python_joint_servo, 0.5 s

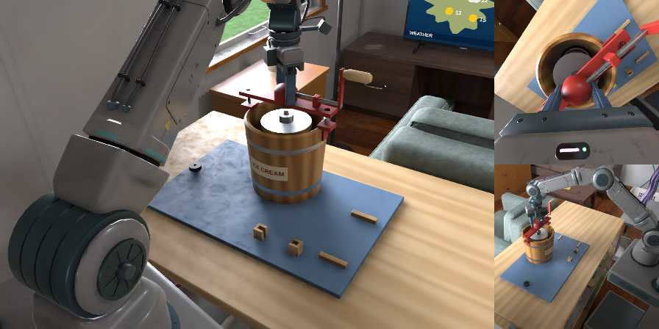R joints -15 49 13 66 -11 67 58, 659 236 267, 0 0 -100, -50 -86 0, 53. Torso joints 581. Base. Camera -44 -383 705, 56 61 -56, 71 -70 -5
arm.servo_j([-0.257, 0.850, 0.225, 1.144, -0.184, 1.168, 1.008])
arm.gripper.move(0.053)
torso.move(0.581)
base.move(0.000, 0.000, 0.000)

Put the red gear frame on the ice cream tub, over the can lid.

arm.servo_j([-0.265, 0.868, 0.214, 1.170, -0.194, 1.123, 1.017])
arm.gripper.move(0.043)
